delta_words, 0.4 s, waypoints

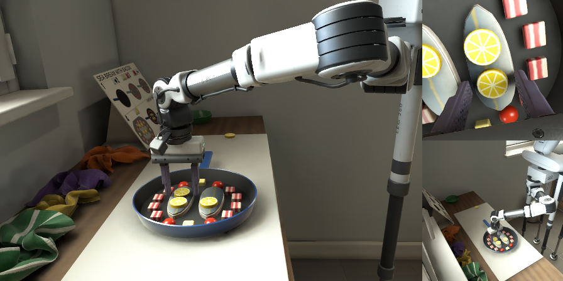R -88 346 703, 0 100 0, -99 0 11, 53. Base. Camera 391, -2 31 95, 100 6 0

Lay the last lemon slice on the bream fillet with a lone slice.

R right 5 up 25 away 15 B500500500
